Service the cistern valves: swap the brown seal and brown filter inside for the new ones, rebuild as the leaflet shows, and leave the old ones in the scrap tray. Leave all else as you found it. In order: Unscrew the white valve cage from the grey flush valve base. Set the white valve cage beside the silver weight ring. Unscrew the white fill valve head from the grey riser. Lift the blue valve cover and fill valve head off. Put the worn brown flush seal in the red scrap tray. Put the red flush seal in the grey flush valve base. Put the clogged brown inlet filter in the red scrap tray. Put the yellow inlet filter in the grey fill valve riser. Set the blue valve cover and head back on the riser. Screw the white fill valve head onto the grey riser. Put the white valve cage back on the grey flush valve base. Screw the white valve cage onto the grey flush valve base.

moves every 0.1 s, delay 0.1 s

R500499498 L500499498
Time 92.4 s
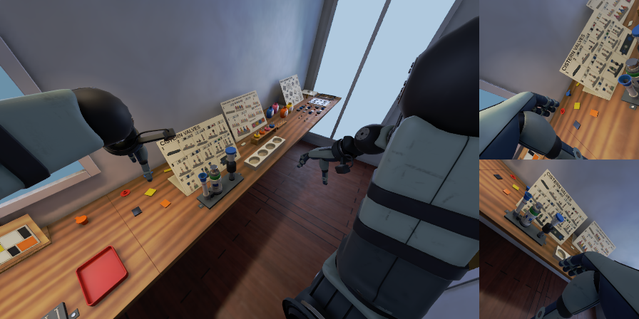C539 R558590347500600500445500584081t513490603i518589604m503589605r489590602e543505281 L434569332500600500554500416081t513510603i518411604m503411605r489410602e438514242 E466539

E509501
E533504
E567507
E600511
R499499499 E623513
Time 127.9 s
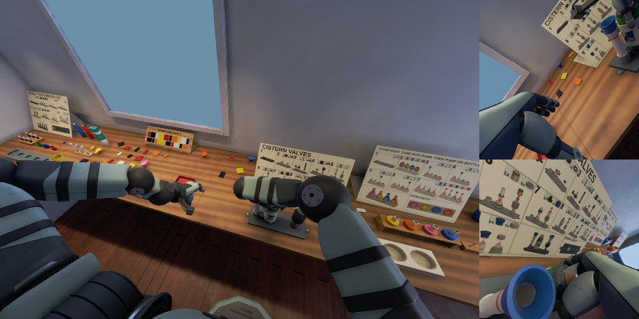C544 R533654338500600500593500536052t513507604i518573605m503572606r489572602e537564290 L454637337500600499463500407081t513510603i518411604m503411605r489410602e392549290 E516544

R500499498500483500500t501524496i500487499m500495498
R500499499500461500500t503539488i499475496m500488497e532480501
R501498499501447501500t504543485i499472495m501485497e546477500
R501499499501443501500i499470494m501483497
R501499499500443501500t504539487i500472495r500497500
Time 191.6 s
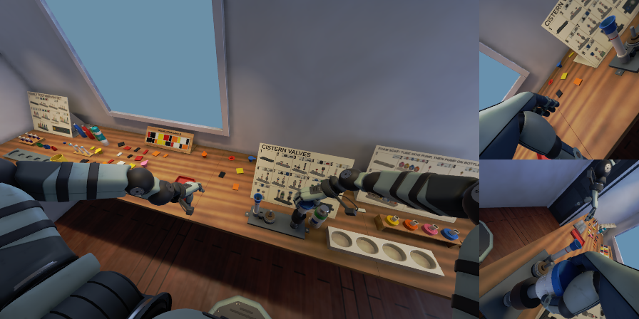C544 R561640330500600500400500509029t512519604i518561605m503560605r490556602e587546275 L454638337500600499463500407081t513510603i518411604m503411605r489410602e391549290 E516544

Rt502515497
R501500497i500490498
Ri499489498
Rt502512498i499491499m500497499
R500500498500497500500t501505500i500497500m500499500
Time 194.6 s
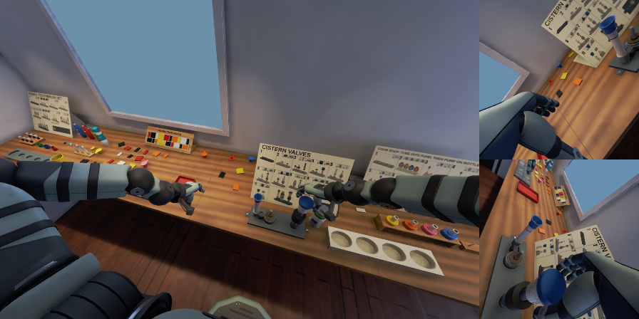C544 R561631330500600500449500586059t512504604i518576605m504576605r489576602e590531263 L454638337500600499463500407081t513510603i518411604m503411605r489410602e391550290 E516544

R501499499500499500500t500505500i500495500m500495500r500495500
Rt500506500m500498500r500495500
R500499499t502524496i499487499m500493499
Rt504540488i499478496m500489498
Rt505544483i499474494m500486496
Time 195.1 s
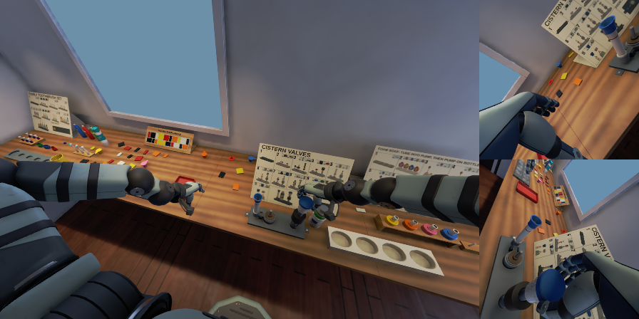C544 R561631330500600500449500586047t512510604i518570605m504570605r490567602e590531263 L454638337500600499463500407081t513510603i518411604m503411605r489410602e391550290 E516544

Rt504541484i499473494m500484496r500499500
Rt503536488i499475495m500485497r500497500
Rt502530491i499479497m501488498
Rt501523495i499484498m501491499
R499500500t500516497i500489499m501493499r500498500
Rt499512498i500491499m500494499
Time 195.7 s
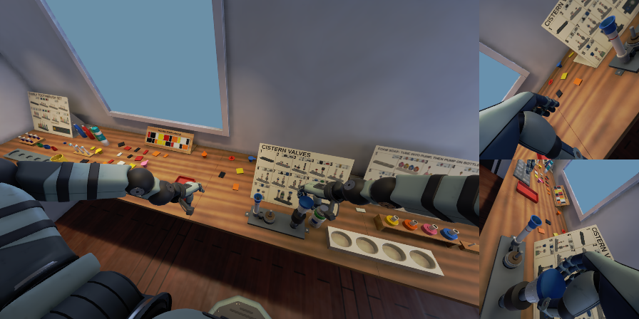C544 R561631330500600500449500586046t513512604i518570605m503570605r489564602e590531263 L454638337500600499463500407081t513510603i518411604m503411605r489410602e391550290 E516544

Rt499509499i500493500m500496499r500499500
Rt500509499i499494500m500495499
Rt501514498i499492499
R500498499t501522497i499488499m500493499r500497499
R500496499t502532492i499483497m501490498r500496499
R500494499
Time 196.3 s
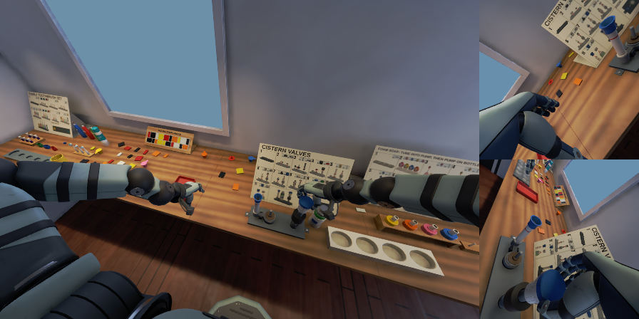C544 R560630330500600499449500586046t512510604i518569605m503569605r489563602e590531263 L454638337500600499463500407081t513510603i518411604m503411605r489410602e391550290 E516544

R500493498t502530493
R500494498t502528494i500484498
Rt502525494i500486498m500491498r501498500
Rt501522496i500488499m500493499r501499500
Rt501518497i499490499m500494499
Rt501516498i499491499r500499500
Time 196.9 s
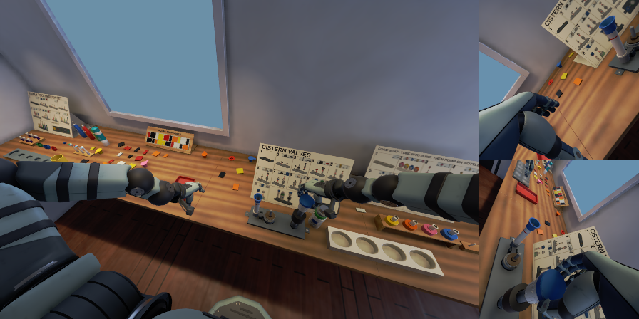C544 R560628330500600500449500586046t512511604i518569605m503570605r490563602e589530262 L454638337500600499463500407081t513510603i518411604m503411605r489410602e391550290 E516544

Rt501514498i499492499m500494499
Rt501515498
R501499498t501519497i499490499
Rt501523496i499487499m500492499r500498500
Rt501525495i499486499
hold
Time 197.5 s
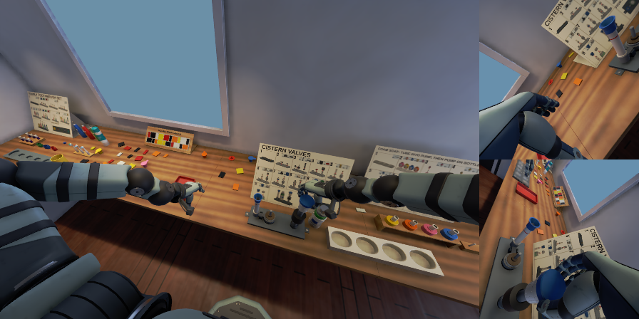C544 R560628330500600500449500586046t513511604i518569605m503570605r489563602e590530262 L454638337500600499463500407081t513510603i518411604m503411605r489410602e391550290 E516544

Rt501524495i500486498r500499500
R500498499m501491498
R500492499
R501487499
R501486498t501522496i499488499m500492499
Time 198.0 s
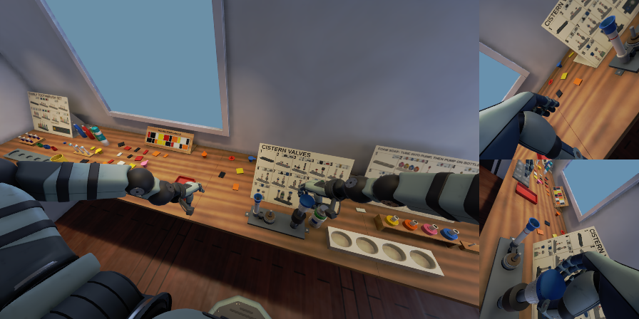C544 R560627330500600500449500586046t512511604i518569605m503570605r489563602e589529261 L454638337500600499463500407081t513510603i518411604m503411605r489410602e391550290 E516544

R501489498
R500493499t501520497i499489499m500493499
hold
Rt500520496
Rt501522496i499487498m501492498
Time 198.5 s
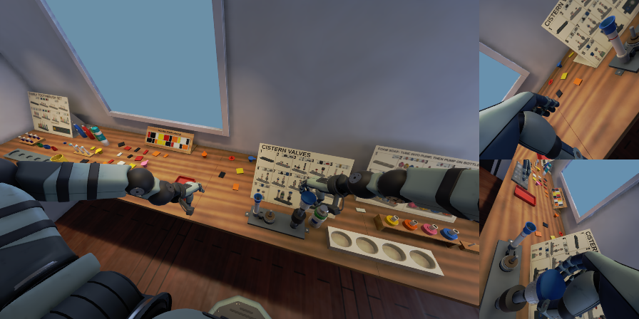C544 R560623330500600500449500586046t512511605i518569606m503570606r489563602e589527259 L454638337500600499463500407081t513510603i518411604m503411605r489410602e391550290 E516544

hold
hold
Lm500502500
Li498500500m500517498r500511501
Li496500500m500540486r500539494
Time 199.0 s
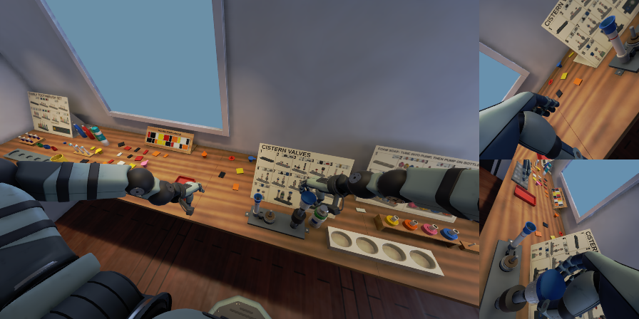C544 R560623330500600500449500586046t512511605i518569605m504570605r489563602e589526259 L454638337500600499463500407081t513510603i518411604m503412605r489410602e391550290 E516544

Li496500500m501548466r501552474
Li497500500m502534461r502541458
Lm502514471r502519461
hold
hold
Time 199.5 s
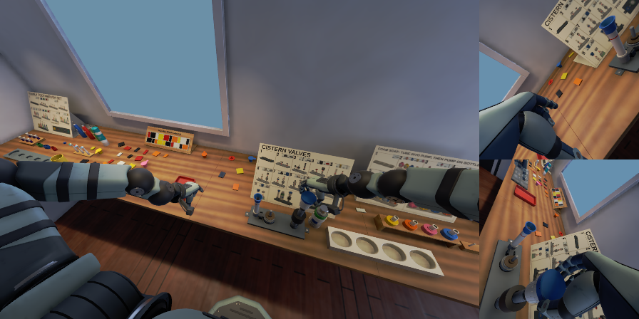C544 R560623330500600500449500586046t512511605i518569605m504570605r489563602e589527259 L454638337500600499463500407061t513510603i513411604m505463564r491466561e391550290 E516544

R509499495 L503490499t500499500m500500499r500500497
R520499491 L507481500500499500500t500496501i500503501
R532500486 L518480499500497500500t500493501i500507501
R541502483 L530484499500496499500t500492498i500510497
R546505482500499500500e524509480 L543490501500496499500t500490493i500511492
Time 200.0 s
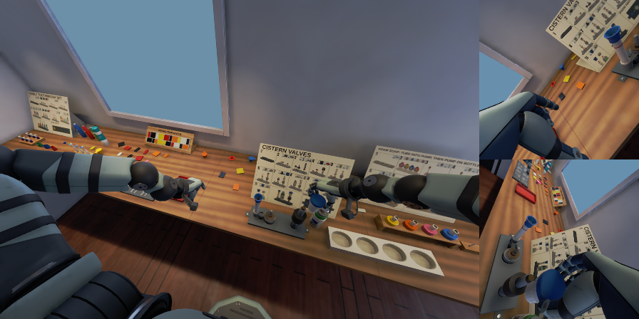C544 R570623326500600500449500586046t512511605i518569605m504570605r489563602e593527255 L459632337501600499466500406053t513505604i513417605m505463562r492466556e396543292 E516544

R548507482 L550495503500496499500t500489489i500510489
R548506481500499500500 L554498503500496499500t500489488i500509489
R548504481 L555498502500496498500t500489492i500509494
R548501480 L553497500500495498500t501489496i501509497
R548501479 L552498498500495498500t500497500i500503499r500500499e562497510
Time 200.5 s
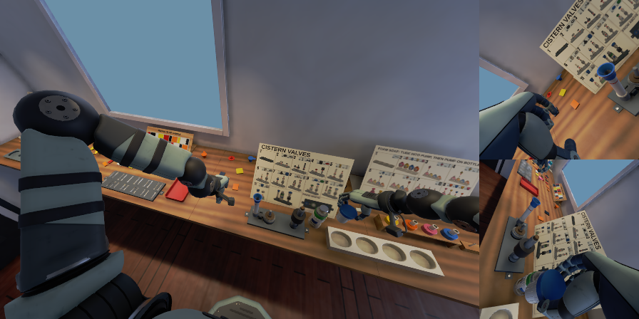C544 R594626317500600500447500585046t512511605i518569605m504570605r489563602e603531244 L485629339503600499473500404027t513488591i513434592m505463562r492466556e427531305 E516544

R548501479500499500500 L553499498500495498500t501489497i502512496m500500498r500500498e558502507
R548502479 L554500499500496498500t500500499i500502500m499500500r500501500e556505503
R549503480 L554499499500496499500t500499500i500501501m500500501r500500501e554507499
R549504481500499499500 L552500499500495499500t500502500i500500501m500500501r500500501
R547504481 L548506499500495498500t501492498i502510497m500500498r500499498
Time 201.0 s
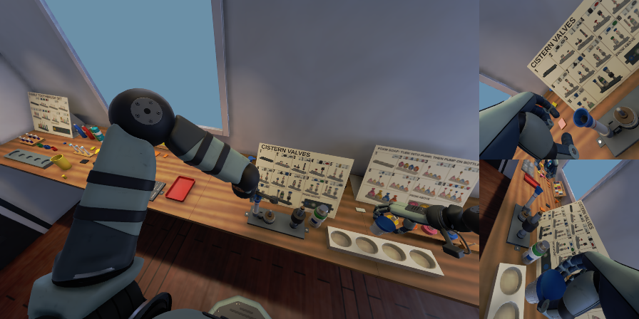C544 R621627306499600500446500584046t512511605i518569605m504570605r489563602e610537235 L514629338505600499481500402018t514483590i514440591m505463562r492466556e458531308 E516544

R546504482 L543515500500495498500t500499500i500499500m500500499r500500499
R542503483 L530530500500495498500t500501501m500500501r500500501
R536504484499499500500 L517542500500496498500m500500501r500500501
R524506489 L507546500500497499500m500500501r500500501
R512507495 L502542499500497499500
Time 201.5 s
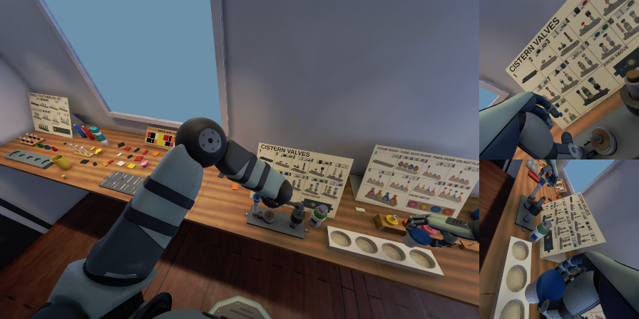C544 R643630297499600499445500584046t512511605i518569605m504570605r489563602e615546233 L531644339508600499489500401017t514481591i514440591m505463562r492466555e479543308 E516544

R503504498 L500531499
L499520499
R498498499 L499509499
hold
hold
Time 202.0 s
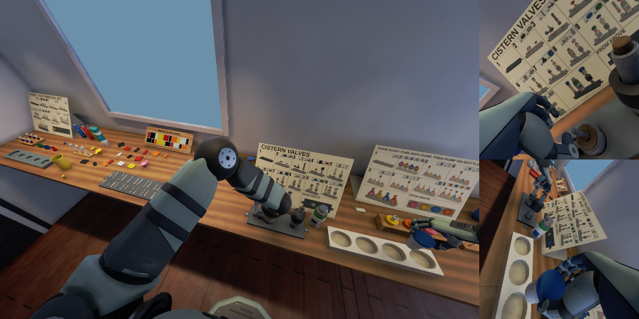C544 R645632297500600499445500584046t512511605i518569605m504570605r489563602e617550233 L532656339508600499491500400018t514482591i514439591m505463562r492466556e485554309 E516544

hold
hold
R497498500 L498499499
R496498500 L497499499
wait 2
L498500499
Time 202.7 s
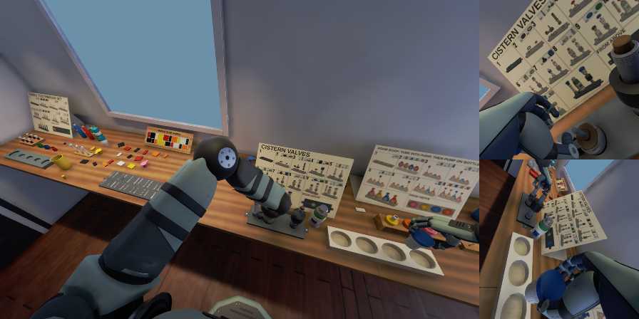C544 R645632297500600499445500584046t512511605i518569605m504570605r489563602e616549233 L531656338508600499491500400018t514482591i514439591m505463562r492466556e484554309 E516544

hold
L499502499
L499508500
L498515500
L498520500
L498522500
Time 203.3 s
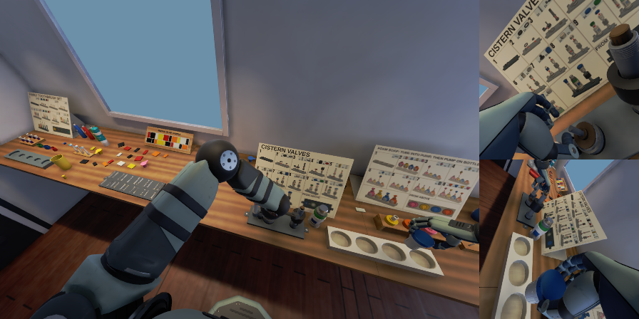C544 R645632297500600499445500584046t512511605i518569605m504570605r489563602e616549233 L531659339508600499491499400018t514482591i514439591m505463562r492466556e485557310 E516544

L498521499e502521503
L498519499501500499500e500524505
L498516499e498520504
L499513499e499518503
L499509499
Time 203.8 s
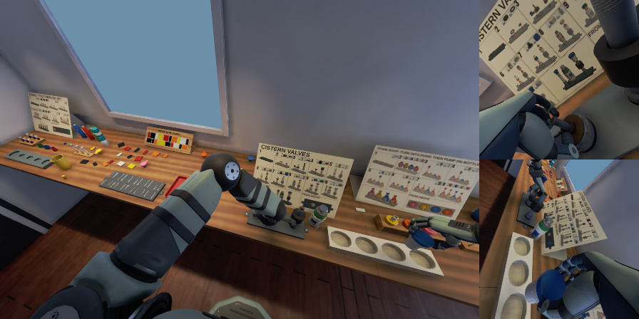C544 R645632297500600499445500584046t512511605i518569605m504570605r489563602e616549233 L531670339509600499491500400018t514482591i514439591m505463562r492466556e485567311 E516544

L499505499
L498502499
hold
hold
L499499499
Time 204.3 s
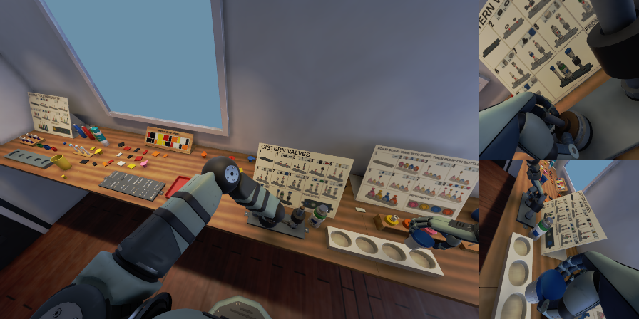C544 R645632297500600499445500584046t512511605i518569605m504570605r489563602e616549233 L531673339509600500491500400018t514482591i514439591m505463562r492466556e485570312 E516544

L499500499
hold
L499501499
L499501499t500499500
Lt500496500i500504501
Lt500495500
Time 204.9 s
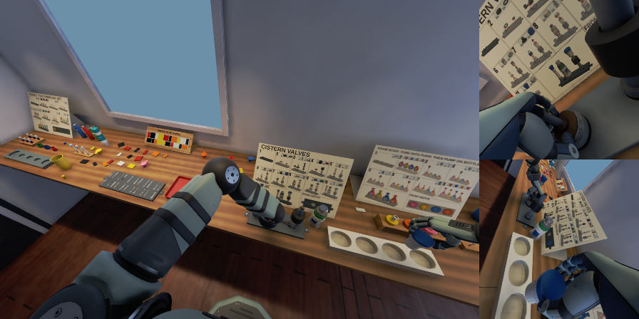C544 R645632297500600499445500584046t512511605i518569605m504570605r489563602e616549233 L531674338509600499491500400018t514481591i514439591m505463562r492466556e485571312 E516544

Li500505500
Li501505500
Li501505500
Lt501499500i501505500
Lt501498500i500501500
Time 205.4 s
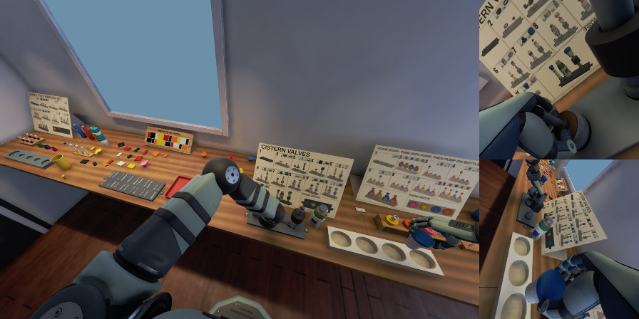C544 R645632297500600499445500584046t512511605i518569605m504570605r489563602e616549233 L531674339509600500491500400010t514477591i515446592m505463562r492466556e485571312 E516544

L499500499
L499501499t500497498i501505497m500500499r500500499
Lt501491495i502511494m500500497r500500497
Rm500492499r501498500 Lt501486493i503516491
Lm500500497
L499500499t502485493i503515492m500500497r500500498
Rr501499499 Lr500500498
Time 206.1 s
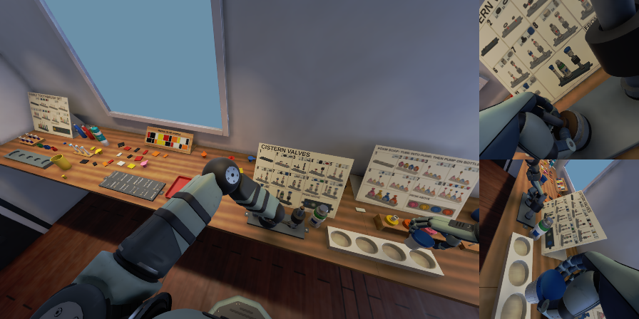C544 R645632297500600499445500584046t512511605i518569605m504570605r489563603e616549233 L531674339509600500491500400007t514475590i515448591m505463559r492466553e485571312 E516544

L499501499t502485493m500500497r500500498
hold
Lm500500498r500500498
Lm500500498
hold
Lm500499498r500499498
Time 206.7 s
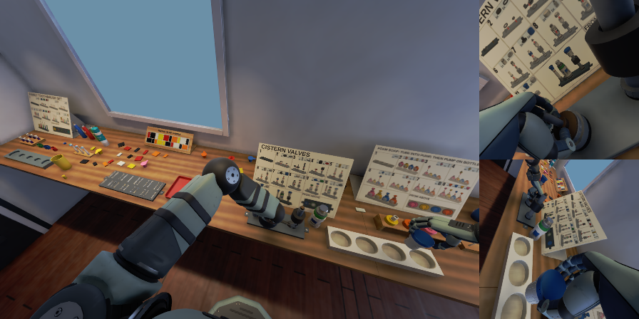C544 R645632297500600499445500584046t512511605i518569605m504570605r490563602e617549233 L531674339509600500491500400007t514475590i515448591m505463554r492466549e486571312 E516544

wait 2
L499496499
L499492499r500499499
L499488499
L499484498
L500480498
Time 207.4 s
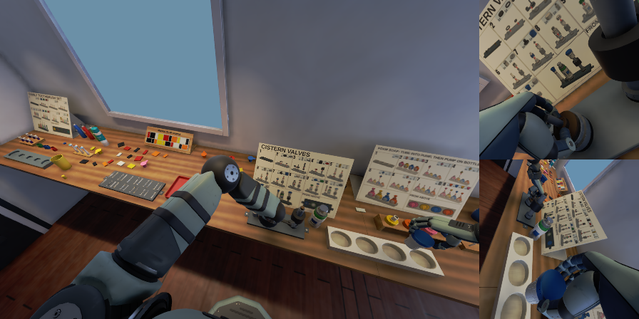C544 R645632297500600499445500584046t512511605i518569605m504570605r490563602e616549233 L531672338509600499491500400007t514475590i515448592m505462553r492464547e485569311 E516544

L500478499
L500476499
L499476498
L499480498
L498484499
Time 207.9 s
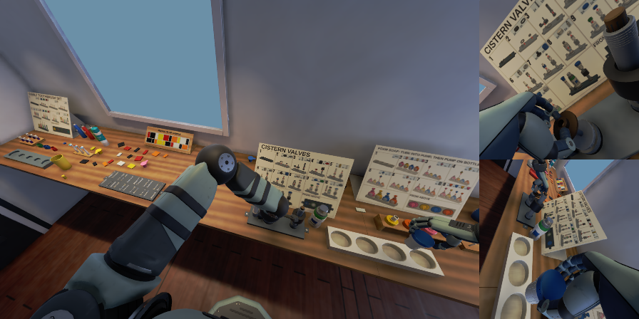C544 R645632297500600499445500584046t512511605i518569605m504570605r490563602e616549233 L532661338509600500491500400007t515475590i515448592m505462553r492464547e483560311 E516544

L498491500
hold
L498499500
hold
hold
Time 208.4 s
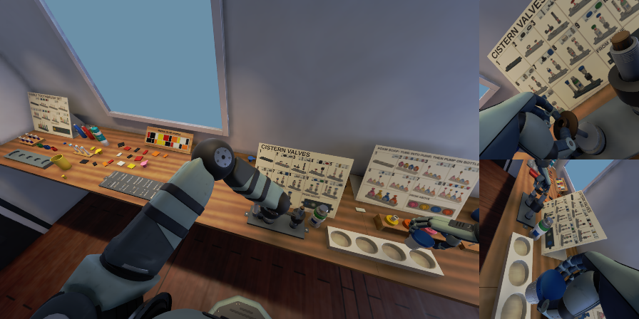C544 R645632297500600499445500584046t512511605i518569605m504570605r490563602e616549233 L531657338509600499491500400007t515475590i515448592m505462553r492464547e482557311 E516544

hold
Rt502521496i499488499r500498500 L499491499500499500500
L499480500
L499467501500498501500
L497458501500497501500
L490458502500497501500
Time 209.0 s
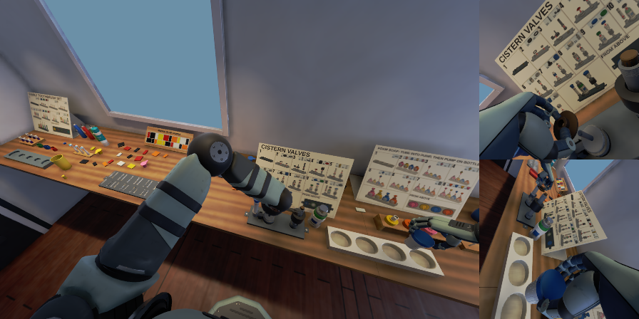C544 R645632297500600499445500584046t513511605i518569605m503570605r490563602e616549233 L531649339508600500493500400007t515475590i515448592m505462553r492464547e481552310 E516544

L479464505500497501500
L466475509500497501500
L456486513499497501500e463488509
L449495515499497501500e459494511
L447499517500497501500e459497509
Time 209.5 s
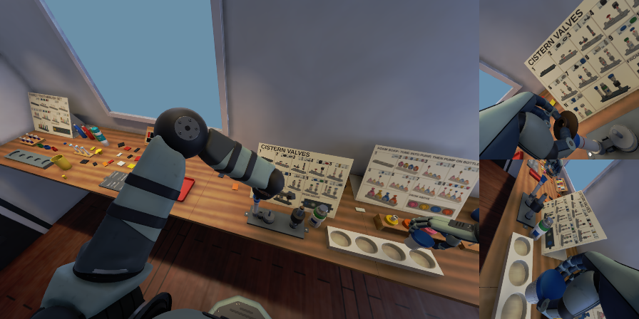C544 R645632297500600499445500584046t513511605i518569605m503570605r490563602e616549233 L519634343507600500499500400007t515475590i515448592m505462553r492464547e468539311 E516544

L447500516500497501500
L448499514500497501500
L449497514500497500500t500486493i503516491
L449497514500497500500
L448497517500497501500
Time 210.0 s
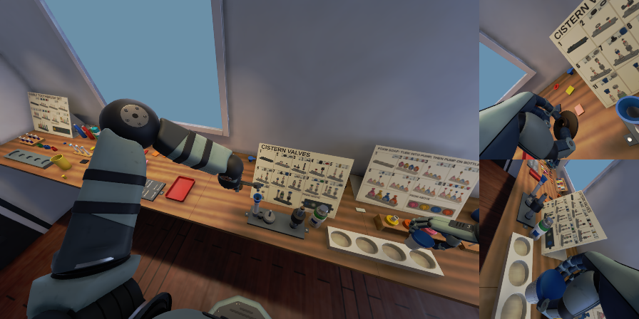C544 R645632297500600499445500584046t513511605i518569605m503570605r490563602e617550233 L492633352505600500504500400007t515475590i515448592m505462553r492464547e445537313 E516544

Rt500521496 L448498519500497501500
L448499518500497501500e456508493
L448500516500497501500
L447500515500497501500
L447499514500497501500
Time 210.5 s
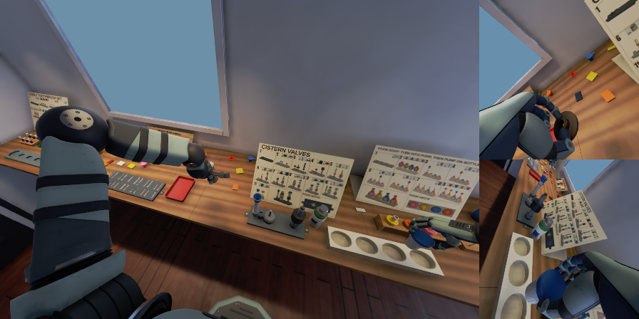C544 R645632297500600499445500584046t513511605i518569605m503570605r490563602e617550233 L465633361504600500509499400007t513475590i517448592m505462553r492464547e422539309 E516544

L447499514500497501500
L447500516500497500500
L447501517500497500500
L447501518500497501500t503485492
L448502517500497501500e482514492
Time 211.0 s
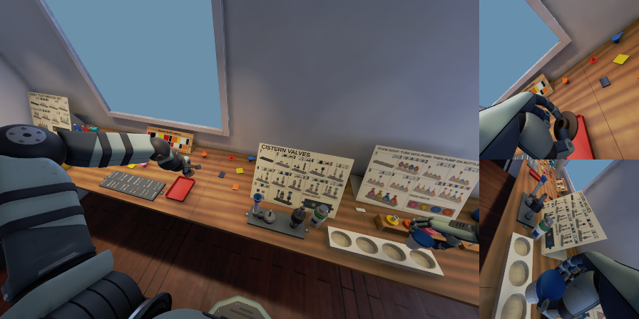C544 R645632297500600499445500584046t513511605i518569605m503570605r490563602e617550233 L438633370503600499515499401007t513475590i517448592m505462553r492464547e404543301 E516544

L451506516500496501500
L460516513501496501500
L470527509501497501500
L482539505500497501500
Rt499521496 L490546503500497501500
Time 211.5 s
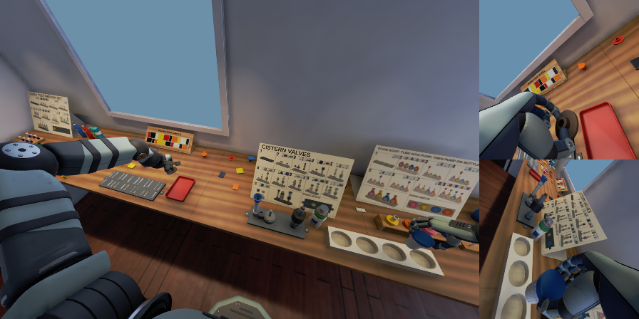C544 R645632297500600499445500584046t513511605i518569605m503570605r490563602e617550233 L416640378501600500521499402007t514475590i517448592m505462553r492464547e399551300 E516544

L496547500501497501500
L498542498501498501500
L499531497
L500520498500499500500
L501509498
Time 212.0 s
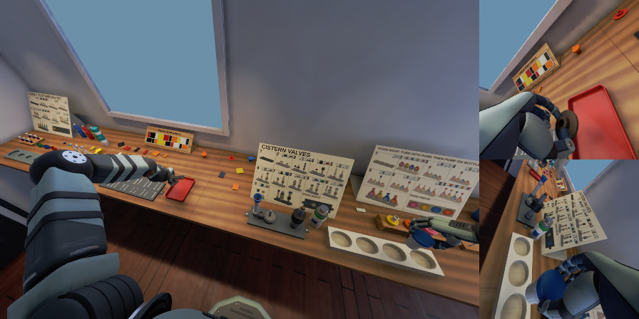C544 R645632297500600499445501584046t512511604i518569605m503570606r489563602e617550233 L413662378499600500525500403007t514475590i517448592m505462553r492464547e403562307 E516544

hold
hold
L499499499
L499501499t503485493
L500508499
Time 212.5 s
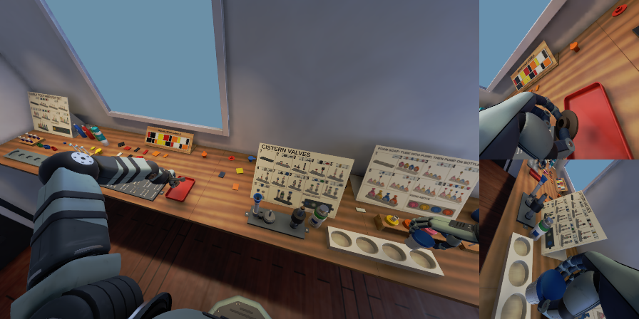C544 R645632297500600499445500584046t512511604i518569605m503570606r489563602e617550233 L413664379499600499525500403007t514475590i517448592m505462553r492464547e404564309 E516544

L502516499
L503522498
L503525498
L501525498
L500523500
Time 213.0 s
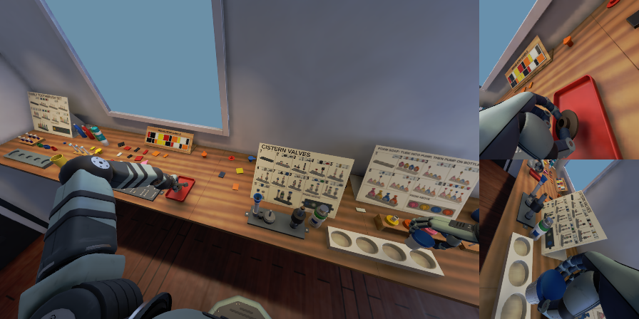C544 R645632297500600499445500584046t512511604i518569605m503570606r489563602e617550233 L414675378499600499525499403007t514475590i517448592m505462553r492464547e408569311 E516544

L499519499
Rt502521496 L500515498
L500510499
L500506499t502489495i501512493
Lt501496499i500504498
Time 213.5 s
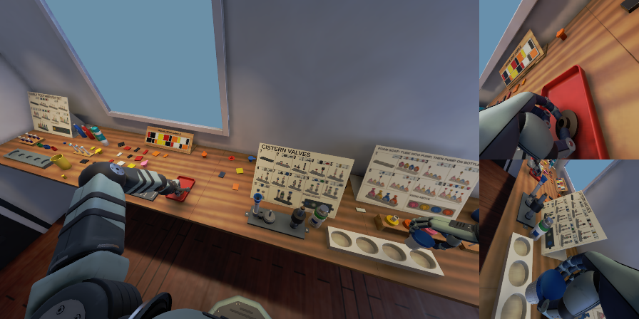C544 R645632297500600499445500584046t512511604i518569606m503570606r489563602e617550233 L414683378499600499525499403007t514475590i517448592m505462553r492464547e411577314 E516544

L500500499t500501500i499500500
L499500500i500499500
Li500499500
Lt500501500i501499500
Lt499503500i500497500
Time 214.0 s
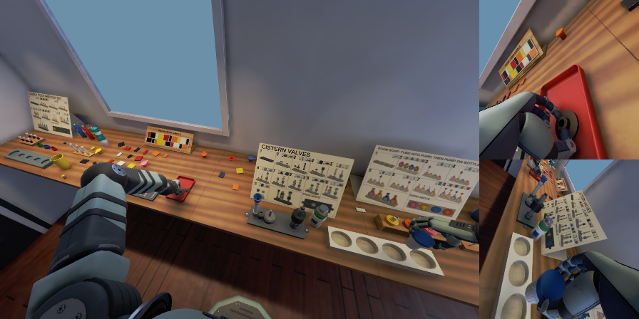C544 R645632297500600499445500584046t512511604i518569606m503570606r489563602e617550233 L414684378499600499525500403009t515476591i516447592m505462553r492464547e412578314 E516544

Lt499508500i499492500m500501503r500501502
Li498491499m500501506r500502505
Lt500503500i498495499m500501506r500502505
Lm500500505r500501505
Li499501500m500500504r500500504
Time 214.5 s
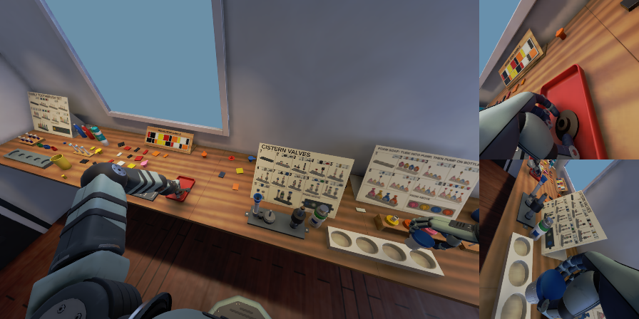C544 R645632297500600499445500584046t512511604i518569606m503570606r489563602e617550233 L414684378499600499525500403020t514483591i515438592m505464559r492466551e412578314 E516544

L500494499t500499500r500500503e495499497
L500486499e494491497
L499475499500501500500r500500501e492483496
L499467499500503500500
L505464497500505500500
